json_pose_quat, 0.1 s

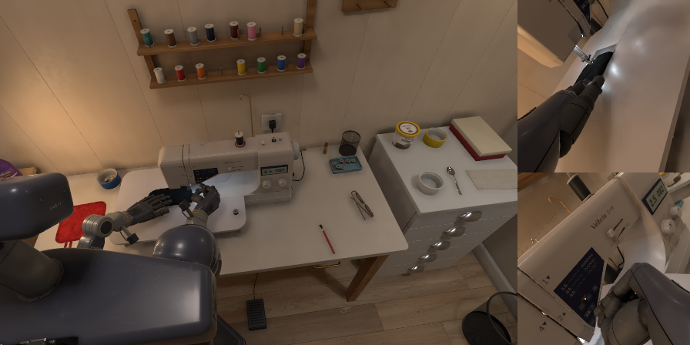R 490 -179 913, 90 36 -24, 37 -93 0, 0, tips 21 44 80, 18 46 124, 6 43 74, -10 40 66, -22 38 60. L 434 27 796, 16 -6 -98, -75 65 -16, 29, tips 56 -104 74, 27 -144 97, 5 -153 102, -18 -145 98, -40 -123 85. Base. Camera -173 -343 1749, 64 -5 -77, -12 -99 -4
{"right": {"position": [0.490, -0.179, 0.913], "rotation": [0.116, -0.774, -0.148, -0.604], "gripper": 0.000, "thumb": [0.021, 0.044, 0.080], "index": [0.018, 0.046, 0.124], "middle": [0.006, 0.043, 0.074], "ring": [-0.010, 0.040, 0.066], "little": [-0.022, 0.038, 0.060]}, "left": {"position": [0.434, 0.027, 0.796], "rotation": [0.061, -0.416, 0.905, -0.062], "gripper": 0.029, "thumb": [0.056, -0.104, 0.074], "index": [0.027, -0.144, 0.097], "middle": [0.005, -0.153, 0.102], "ring": [-0.018, -0.145, 0.098], "little": [-0.040, -0.123, 0.085]}, "base": [0.000, 0.000, 0.000]}

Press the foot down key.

{"right": {"position": [0.490, -0.175, 0.912], "thumb": [0.022, 0.044, 0.080], "index": [0.017, 0.049, 0.124], "ring": [-0.010, 0.040, 0.067], "little": [-0.022, 0.039, 0.059]}, "left": {"position": [0.433, 0.028, 0.794], "rotation": [0.057, -0.416, 0.906, -0.055], "gripper": 0.026, "index": [0.027, -0.143, 0.097], "middle": [0.005, -0.148, 0.107], "little": [-0.040, -0.122, 0.085]}}
